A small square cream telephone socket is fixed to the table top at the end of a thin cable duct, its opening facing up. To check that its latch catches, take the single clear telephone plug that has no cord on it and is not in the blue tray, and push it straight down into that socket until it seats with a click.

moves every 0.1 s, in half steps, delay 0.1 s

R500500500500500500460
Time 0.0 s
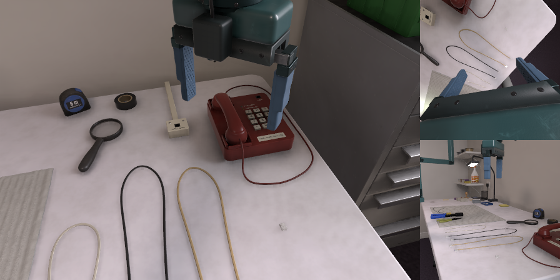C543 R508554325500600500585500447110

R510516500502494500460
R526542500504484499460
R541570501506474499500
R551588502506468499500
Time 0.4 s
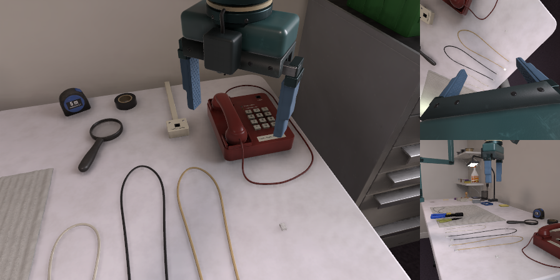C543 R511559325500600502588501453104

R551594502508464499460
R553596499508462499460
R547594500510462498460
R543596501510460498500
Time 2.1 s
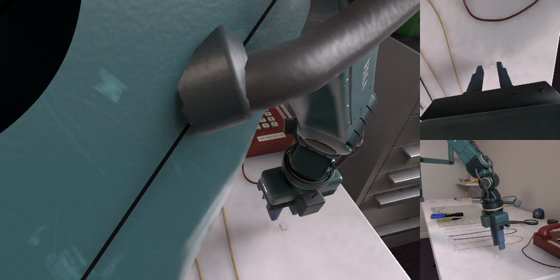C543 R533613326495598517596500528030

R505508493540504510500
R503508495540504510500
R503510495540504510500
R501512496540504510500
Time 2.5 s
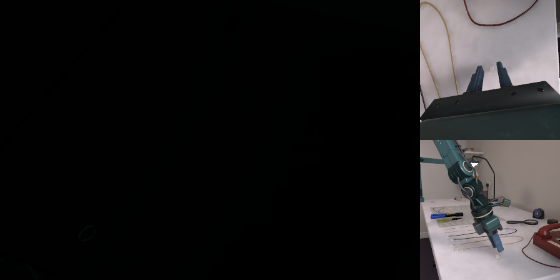C543 R533614325490590541597499525030

R501514496540504510500
R502514498540504512500
R502516498540504512500
R502516498538504510500
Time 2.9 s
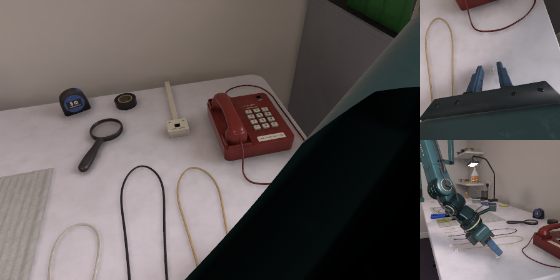C543 R534617324485575564597500522030

R500510498525502506500
R500504500
hold
hold
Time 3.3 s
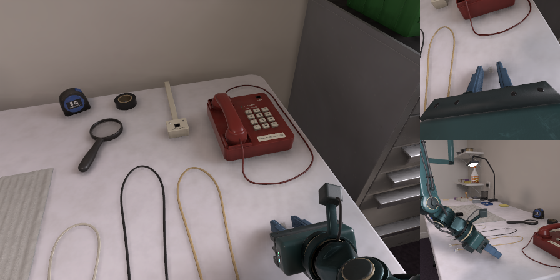C543 R534619324484564575598500521030

hold
R500502500
R500504500
R500508500
R500508500
R500508500
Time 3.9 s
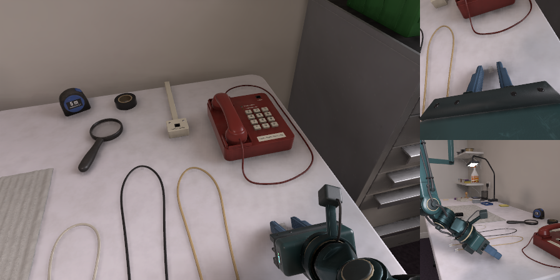C543 R534620324484565575598500521030

R500508500
R500500500
hold
hold
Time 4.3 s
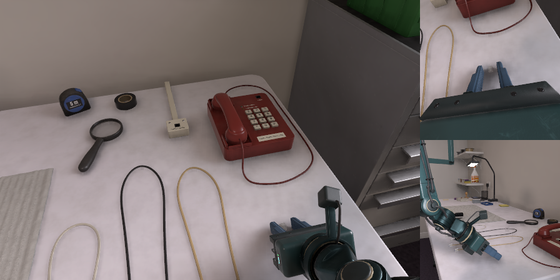C543 R534620324484564575598500521030

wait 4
R500498502500500500470
hold
hold
hold
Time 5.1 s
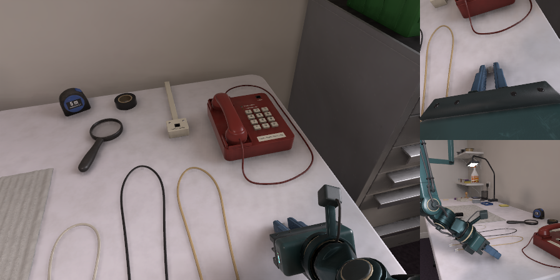C543 R534620324484565575598500521009

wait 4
R498500500498500498500
R500494500485500496500
R500490500470500493500
R500486500460500492500
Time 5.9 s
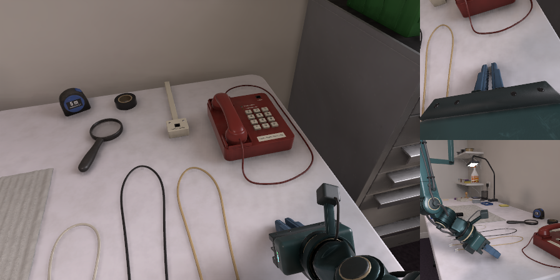C543 R534620324484567573598500521008

R500490500458500491500
R500492500458500491500
R500494500458500491500
R500496500458500491500
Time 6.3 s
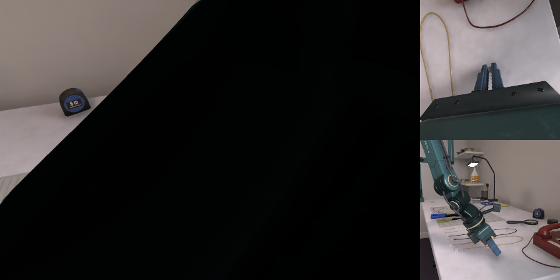C543 R534617324489585552598500521008

R500498500458500491500
R500500500458500491500
R500502500458500491500
R500504500458500491500
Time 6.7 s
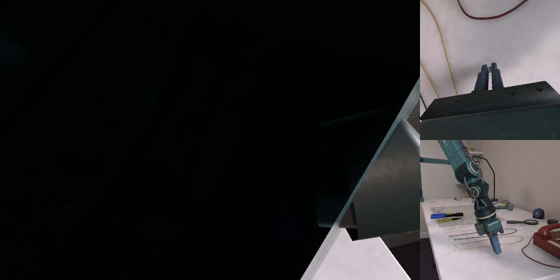C543 R534617324494596526598500521008

R500504500458500491500
R500506500458500491500
R500506500458500489500
R500506500458500489500
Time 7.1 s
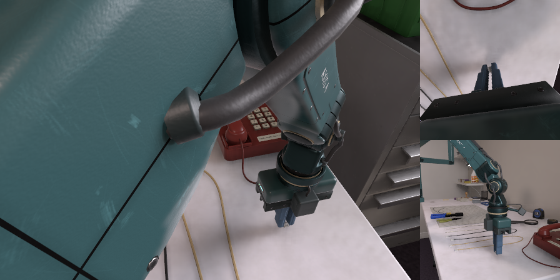C543 R534618324500600498598500521008

R500506502458500491500
R500506500464500494500
R498506500471500495500
R500504500475500494500
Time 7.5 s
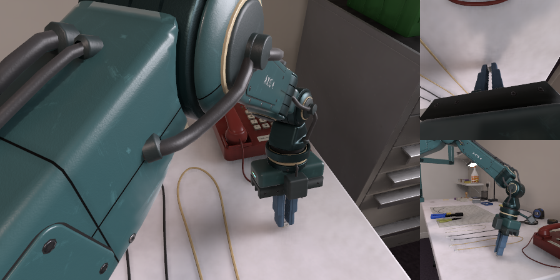C543 R534619324506596471598500521008

R498502500481500495500
hold
hold
hold
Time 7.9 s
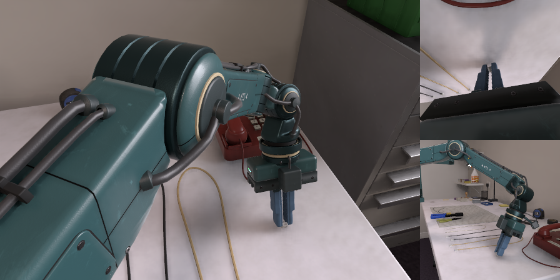C543 R534619325508591459598500521008

hold
R500502500
R500504500
R500506500
hold
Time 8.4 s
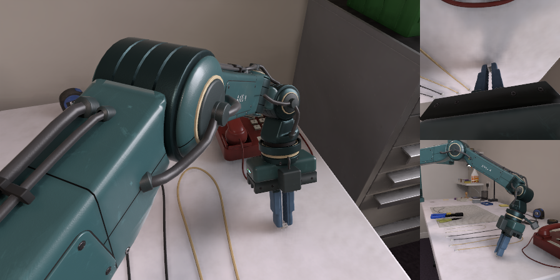C543 R534620324509591459598500521008

R500504500
R500504500
R500506500
R500506500
